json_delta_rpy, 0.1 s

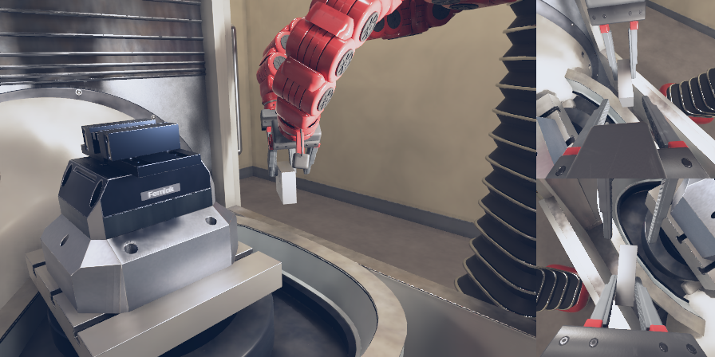R 612 230 207, -8 42 -91, 99 15 -2, 30. L 601 310 230, 9 -68 -73, -99 -15 1, 60. Camera 608 1045 432, 5 -96 -29, -100 -4 -3

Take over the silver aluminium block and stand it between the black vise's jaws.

{"right": {"position": {"x": 0.0, "y": -0.1, "z": 0.0}, "grip": 0.00}, "left": {"position": {"x": 0.9, "y": -8.6, "z": -9.0}}}
